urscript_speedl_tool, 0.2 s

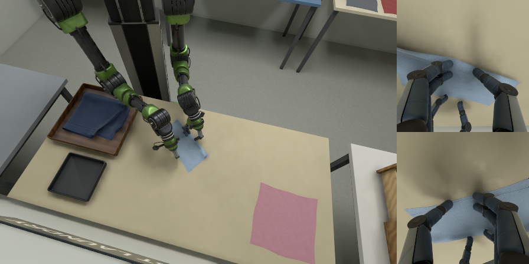R -96 993 413, 6 100 3, -48 1 88, 36, tips 0 -27 145, 12 26 147, -12 26 147. L -2 997 504, -14 98 -15, 80 2 -60, 36, tips 0 27 145, 12 -26 146, -12 -26 147. Base. Camera 1016, 3 88 47, 100 -3 0

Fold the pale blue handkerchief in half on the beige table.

speedl(in_tool([0.002, 0.000, 0.019, 0.00, 0.00, 0.00]), a=5) # right
rq_move(183) # right
set_thumb([0.000, 0.000, 0.000]) # right
set_index([0.000, 0.000, 0.000]) # right
set_middle([0.000, 0.000, 0.000]) # right
speedl(in_tool([0.001, 0.000, 0.005, 0.00, 0.00, 0.00]), a=5) # left
rq_move(183) # left
set_thumb([0.000, 0.000, 0.000]) # left
set_index([0.000, 0.000, 0.000]) # left
set_middle([0.000, 0.000, 0.000]) # left
set_base([0.000, 0.000, 0.00])
